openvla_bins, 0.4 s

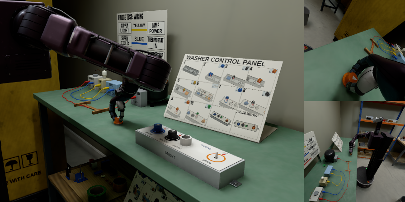R -137 70 1094, 4 97 24, -73 -13 67, 19, tips 13 23 104, 20 55 105, 4 56 105, -8 34 49, -18 33 44. Base. Camera 380, 0 -96 -26

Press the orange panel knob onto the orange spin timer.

178 121 86 127 123 129 15 128 128 128 128 128 128 128 128 128 128 129 127 128 128 128 128 128 128
